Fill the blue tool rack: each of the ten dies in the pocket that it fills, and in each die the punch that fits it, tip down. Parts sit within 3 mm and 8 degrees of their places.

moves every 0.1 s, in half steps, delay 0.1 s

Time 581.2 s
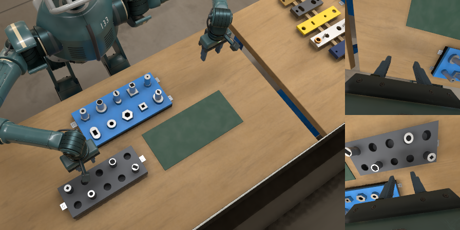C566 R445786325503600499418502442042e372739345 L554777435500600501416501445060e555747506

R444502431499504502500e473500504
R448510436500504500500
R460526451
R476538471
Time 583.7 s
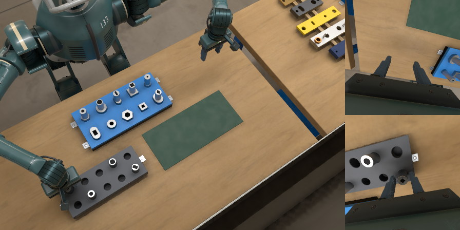C566 R431801309503600499417502445032e364746345 L554777435500600501416501445060e555746506

hold
hold
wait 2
R500490500
R500478500
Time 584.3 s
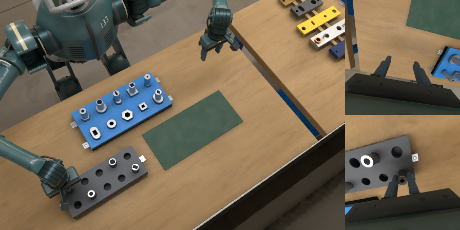C566 R431801309503600499417502445024e364746345 L554777435500600501416501445060e555746506

R500456500
R501438503
R506424509
R514424519
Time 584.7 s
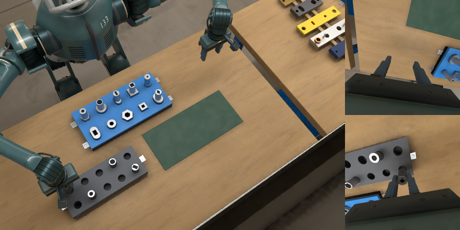C566 R431791309503600499417502445024e364743346 L554777435500600501416501445060e555746506

R531448541499504502500e515472502
R547480561499508502500
R555496570500514500500
R556498571501518498500
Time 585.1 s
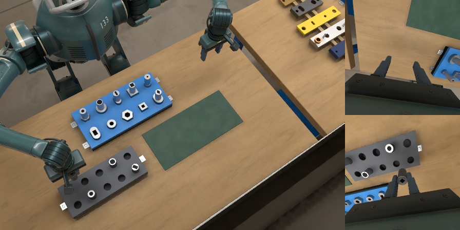C566 R439782318502600498414501448024e367738346 L554777435500600501416501445060e555747506

R555500573500520500500
R554500575500518500500e534484498
R553500574500520500500
R551500573501520498500
